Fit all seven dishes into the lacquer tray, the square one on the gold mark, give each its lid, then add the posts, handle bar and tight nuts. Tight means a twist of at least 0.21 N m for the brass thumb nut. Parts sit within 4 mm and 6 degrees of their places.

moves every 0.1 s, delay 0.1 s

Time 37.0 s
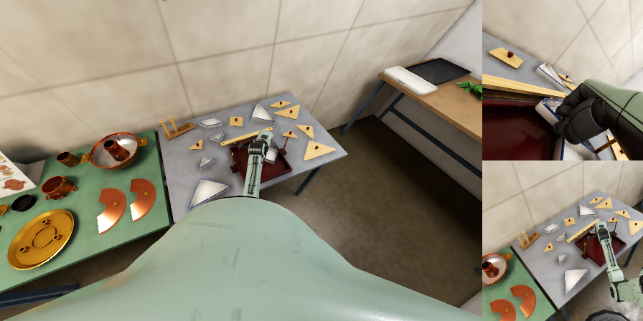C557 R535692404515595527532469589000t522547648i532563650m511563649r486552568e505657276

R499509501
hold
hold
R499503501
R499499500
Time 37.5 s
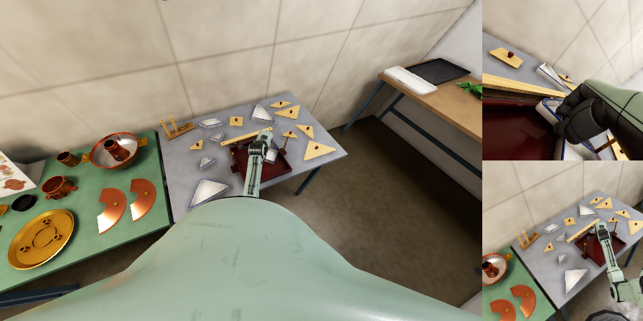C557 R535692404515595528532469589000t522547648i532563650m511562649r486552568e505657276

R500495500
R500492499
R500494499
hold
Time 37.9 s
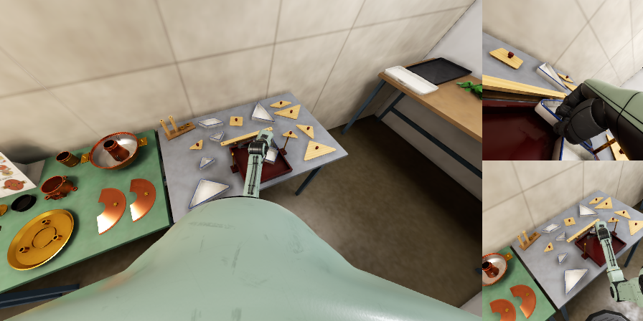C557 R535691402515595527532470590000t522547648i532563650m511562649r486552568e505657275

hold
hold
R500498499
R499498498
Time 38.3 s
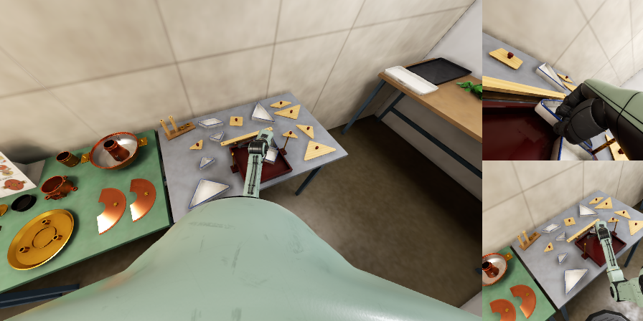C557 R535690402516595526532470590000t522547648i532563650m511562649r486552568e504657275

hold
R500500499499500500500
hold
R500500500499500500500
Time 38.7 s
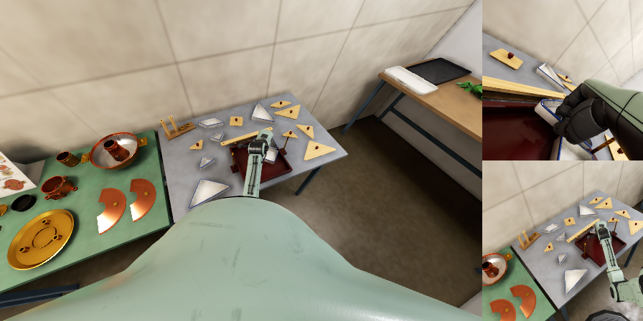C557 R534690402516595526532470590000t522547648i532563650m511563649r486552568e505657275

hold
R499499499499500500500
hold
hold
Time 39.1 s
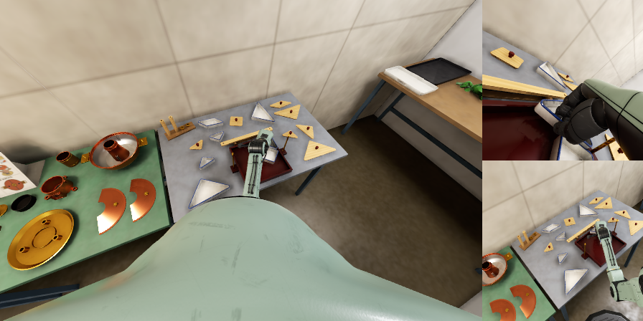C557 R534690402516596524532472590000t522547648i532563650m511563649r486552568e505657275

R500499500
R500499500499500500500
R500499500
R499499500499500499500
R499499500
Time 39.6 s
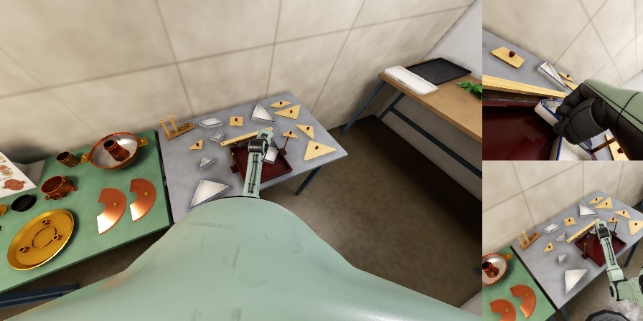C557 R534690402515596523532473591000t522547648i532563650m511562649r486552568e505657276

R500499500499500500500
R500499500
hold
R500499500499500500500
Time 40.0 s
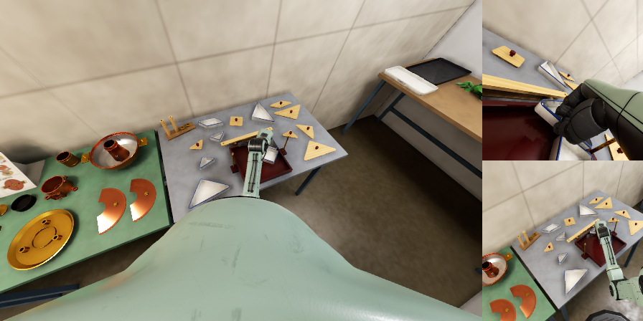C557 R534690402516596522532474591000t522547648i532563650m511562649r486552568e505657277

hold
R500500501
hold
R500499500499500499500
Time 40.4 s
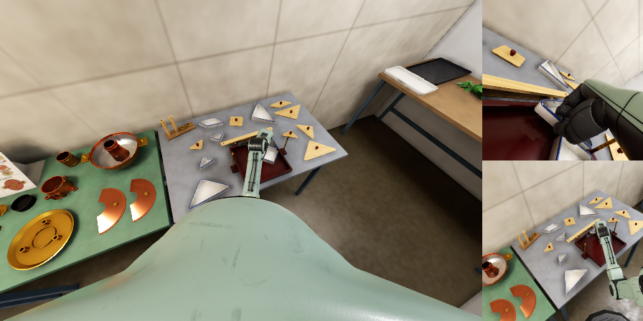C557 R534690402516597521532475591000t522547648i532563650m511562649r486552568e505656277

hold
R499500500499500500500
hold
Rt501530487i495484492m496485491
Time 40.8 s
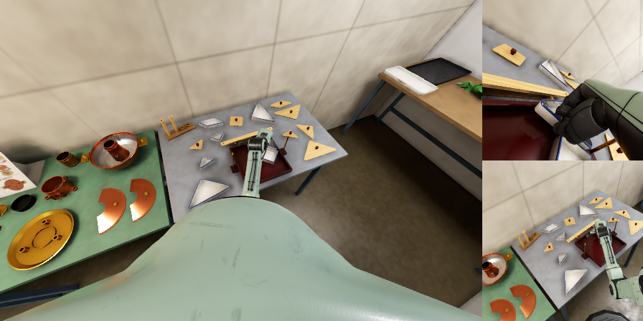C557 R534690402516597520532476592000t522547648i532563650m511562649r486552568e505656278

R500499500
R500499500499500500500m499488493
Rm505496499
R499499500m504494497
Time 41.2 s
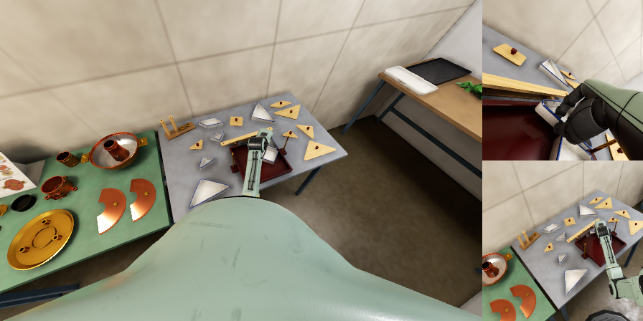C557 R534690402516597519532477592000t521547648i533563650m504562649r486552568e505656279

R499499500499500500500t500528487m499487493
R500499501m499485492
R501500501
R501500500499499499500m499487493
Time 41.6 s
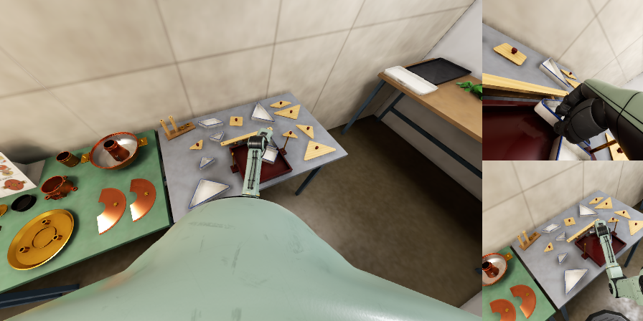C557 R534690402516597517532478592000t522548648i533564650m507564650r486552568e505656280

R500500499m498486492
R499499499499500500500
Rm499487493
R500498500m498486492
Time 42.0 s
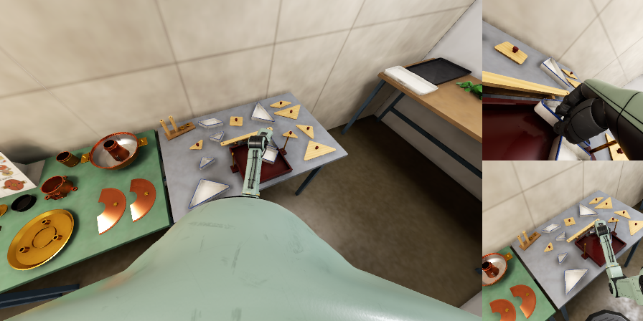C557 R534690402516597516531480593000t522547648i533564650m509564650r486552568e505656280

R501499500499500500500
Rm500487493
R500499500
hold
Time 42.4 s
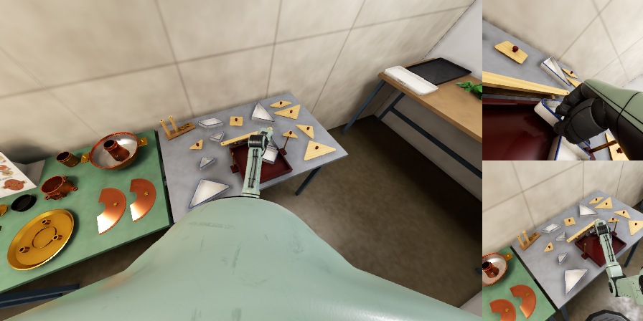C557 R534690402516598515531481593000t522547648i533564650m508564650r486552568e505655281

R499499500499500500500
R500500501t499528487i494483492
hold
R500499501499500499500
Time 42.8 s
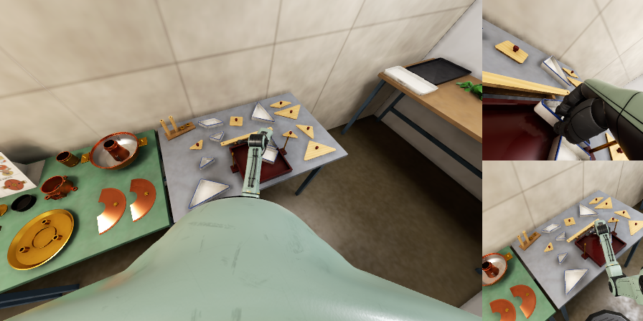C557 R534690402516598514531482593000t522547648i533563650m508564650r486552568e505655281

hold
R499500500
R499502500500499500500
R500503500
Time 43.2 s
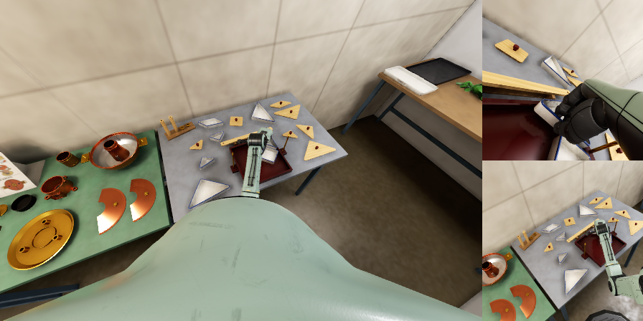C557 R534690402517598513531482593000t522547648i534563650m508564650r486552568e505655282

R500504500
R500504501
R499504501500500500500
R500502501
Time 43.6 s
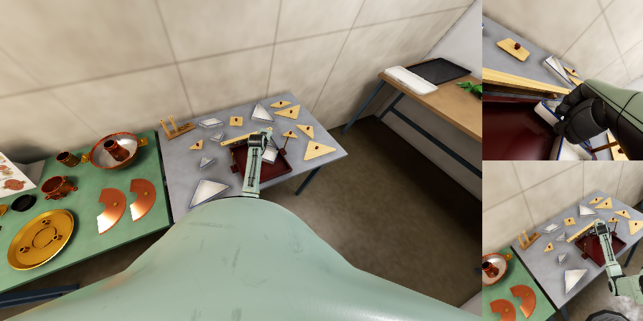C557 R534692402517598513531483594000t522547648i534563650m508564650r486552568e505655282

hold
hold
hold
R500500500500500499500
R499501500
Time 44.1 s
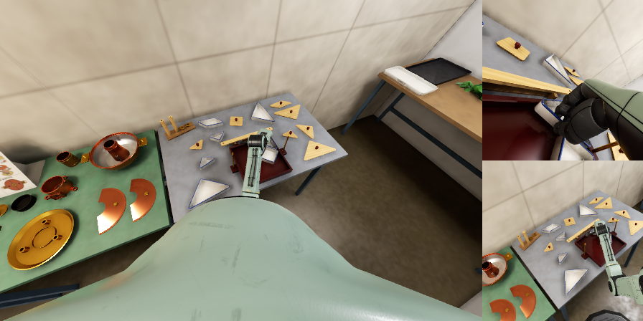C557 R534692402517598513531483593000t522547648i534563650m508563650r486552568e505655282

R499503500500501498500
R499503500500501497500t498528488i493482492
R499502500
R499502500500501498500
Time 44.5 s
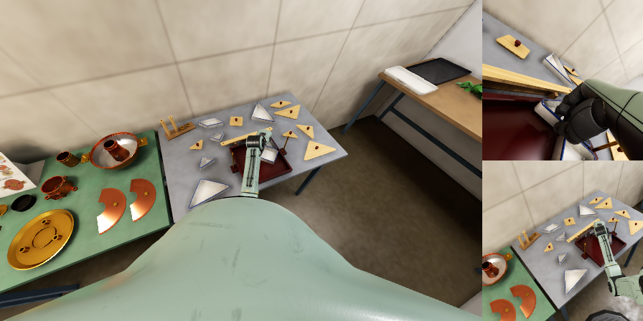C557 R534693402520597512532482593000t521547648i534563650m508563650r486552568e504655282

R500502500
R499501500500500499500
hold
R500500501
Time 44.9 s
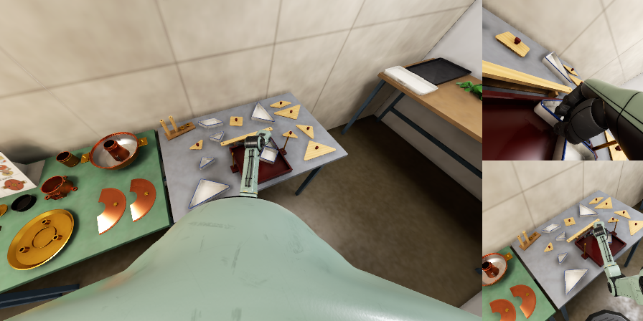C557 R534694402522597512532481593000t521546648i534562650m508563650r486552568e504655281

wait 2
R500500500t499522491i494487494m499491495
Rt499508497i498496498m500497498
Rt500499500i501500500m500501500
Ri501500500
Rt500499500i500501500m500501500
hold
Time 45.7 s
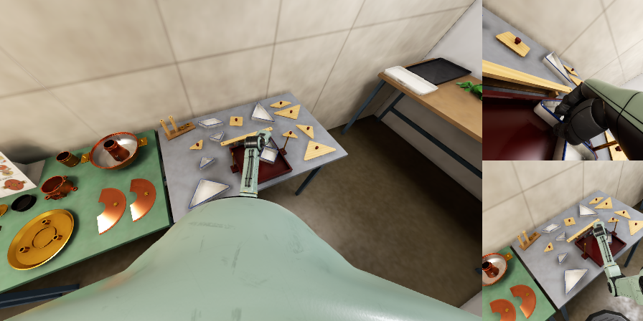C557 R534694402522597512532481593002t521544649i535564650m508565650r486552568e504655282

Rt500498500i500503500m500503500
Rt499494500i500511501m500507500r500498503
Rt498489500i499512500m500510500r500497507
Rt499492500m500509500r500497508
Rt499497500i497504499m500505500r500499507
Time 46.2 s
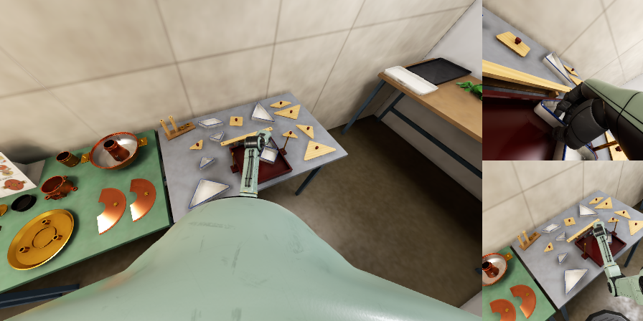C557 R534694402522597512532481593019t520536649i534575650m508573650r487549573e504655281

Rt500501500r500499505
Ri498500500
Rt500501500r500500502
hold
hold
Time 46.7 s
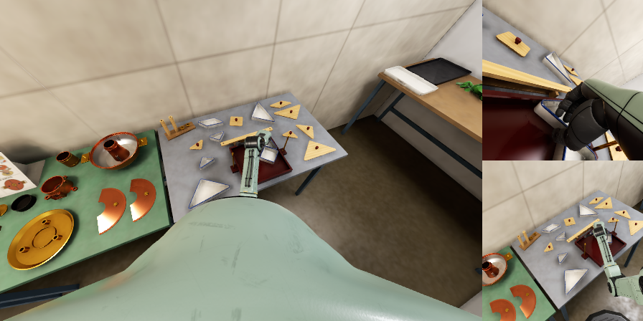C557 R534694402522597512532481593022t520535649i531577650m508577650r487549579e504655281

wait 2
R500499500
R500495500
R500491500
R500485500
R500479499499500500500
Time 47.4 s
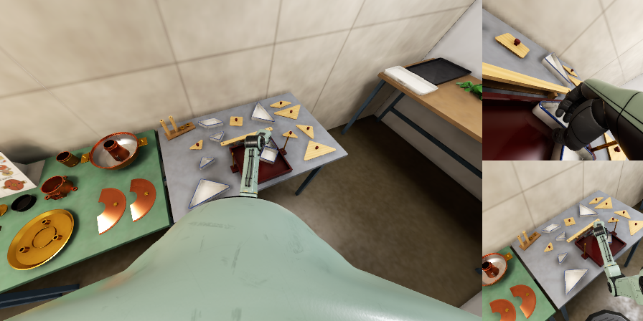C557 R534692402522597512532481593022t520535649i531577650m508577650r487549580e504655282

R499474499497500504500
R497473499495499507500
R497477499494499509500
R498482499494499510500
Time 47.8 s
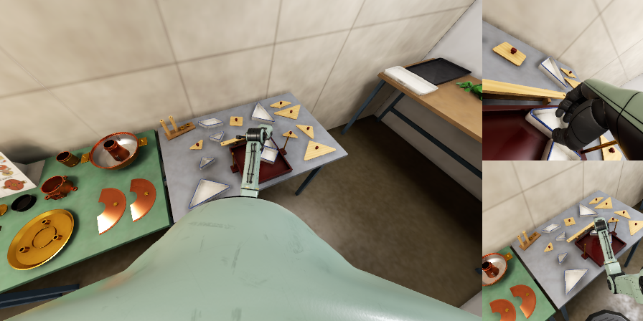C557 R533682402517598509532486594022t520535649i531576650m508577650r487549580e505653286

R499487500495499510500
R499491501496500508500
R499493501497500505500
R499495500498500503500
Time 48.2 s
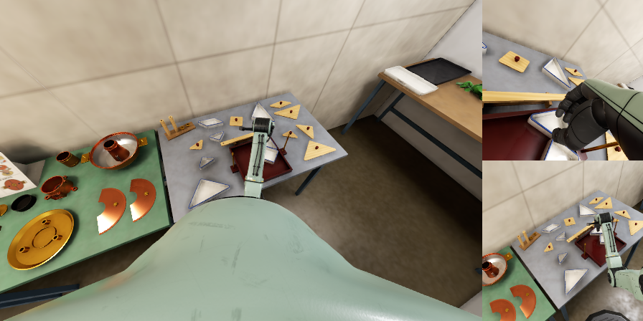C557 R532676401503600502532497595022t520535649i531576650m508577650r487549580e508650292

hold
hold
hold
R500498500
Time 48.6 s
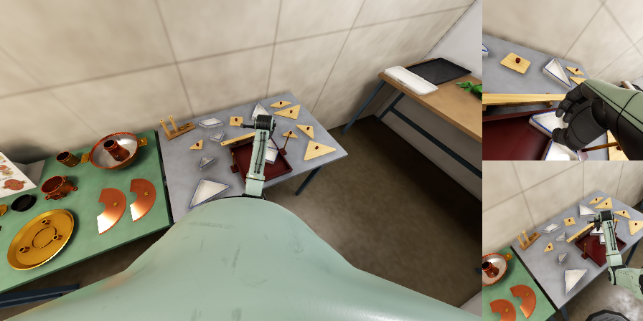C557 R531675401501600500532500595022t520535649i531576650m508577650r487549580e509649293

R500491500e500491501
R500483500e500482500
R500476500e500477501
R499474499e500478502
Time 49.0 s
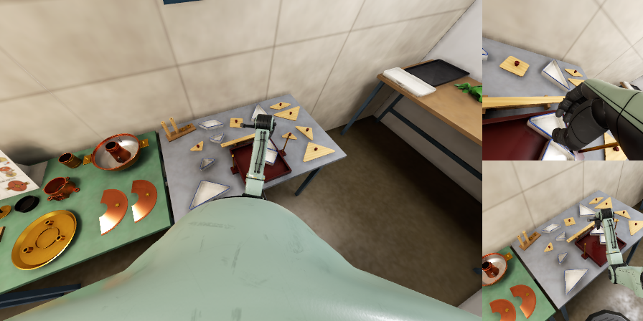C557 R531675401501600500533500595022t520535649i531576650m508577650r487549580e509650293

R500476500e500479502
R500480500e500480501
R500483500e500480500
R500488500e500482498
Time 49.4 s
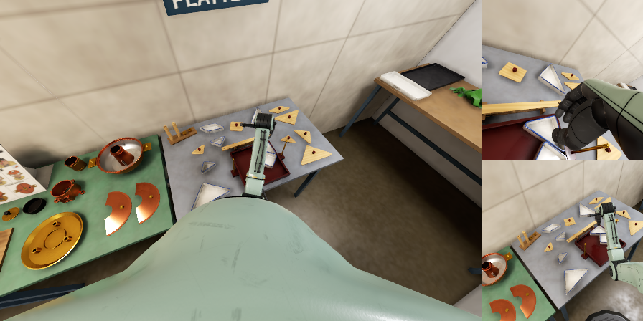C557 R531673401501600500533500595022t520535649i531576650m508577650r487549580e509650294

hold
hold
hold
hold
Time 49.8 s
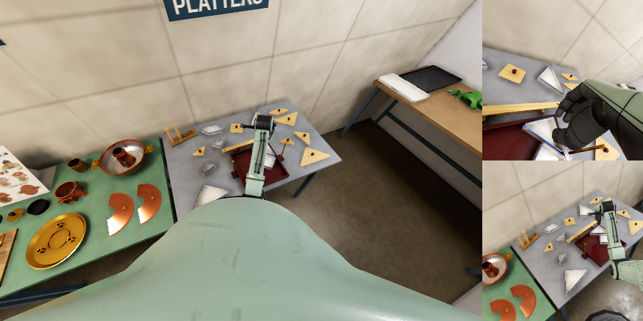C557 R531675401501600500532500595022t520535649i531576650m508577650r487549580e509649293

hold
R495500500500502500500t500502500i500498500m500498500
R489501500500504500500t500505499m500498499
R482502499500506500500t500501500i500499500m500499500
